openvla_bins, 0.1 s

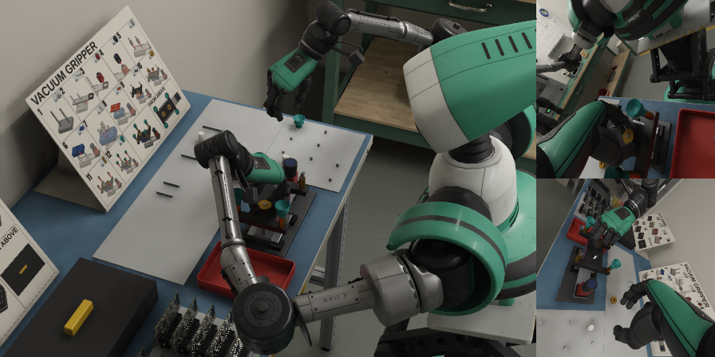R 41 -151 1671, -11 65 75, -78 42 -47, 37, tips 15 21 124, 23 73 125, 7 73 126, -10 40 66, -21 39 59. L -8 51 1543, -8 64 77, -88 31 -35, 21, tips 14 -29 124, 23 -66 125, 6 -65 124, -10 -40 65, -21 -39 58. Base. Camera 1169, 0 -75 -66

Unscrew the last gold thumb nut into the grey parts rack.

128 128 128 128 128 128 98 128 128 128 128 128 128 128 128 128 128 128 128 128 128 128 128 128 128 128 96 100 12 128 127 127 128 129 128 128 129 128 128 128 127 128 128 127 128 128 128
